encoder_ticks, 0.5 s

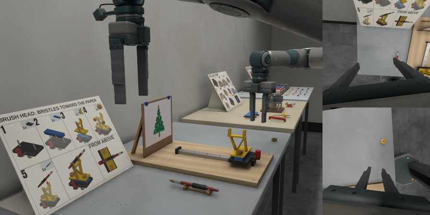R joints 77 84 -77 137 -91 91 -10, 378 -415 926, 0 0 -100, -89 46 0, 41. L joints 112 37 -97 81 106 -99 44, 673 262 1121, 0 0 -100, 0 -100 0, 128. Torso joints 676. Base. Camera 387 915 1214, 31 -94 -18, -95 -31 -3
2921,3008,1174,3609,1013,3079,1937,41,3320,2467,941,2964,3256,927,2547,128,676,0,0,2048

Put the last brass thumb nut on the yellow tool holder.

2858,3219,1065,3572,940,2918,1427,41,3320,2465,940,2961,3256,926,2545,128,676,0,0,2048
